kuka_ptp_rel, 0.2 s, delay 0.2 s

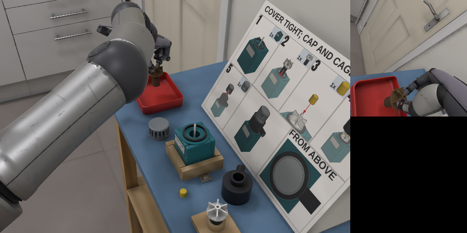R joints 108 -18 69 64 -94 -52 59, 493 284 91, 0 0 -100, 86 52 0, 3, tips 13 27 104, 13 49 105, 6 38 53, -8 36 47. Torso joints 705. Base. Camera 218 -509 649, 29 70 -65, 92 -38 0

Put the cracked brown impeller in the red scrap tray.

PTP_REL {A1 -0.46, A2 -0.20, A3 -0.76, A4 -0.17, A5 -0.26, A6 0.67, A7 0.36}
GRIP(0.0)
SET_thumb({thumb_x 0.0, thumb_y -1.5, thumb_z 0.5})
SET_index({index_x 0.0, index_y 1.5, index_z 1.0})
SET_middle({middle_x 0.0, middle_y 0.0, middle_z 1.6})
SET_ring({ring_x 0.0, ring_y 0.0, ring_z 1.1})
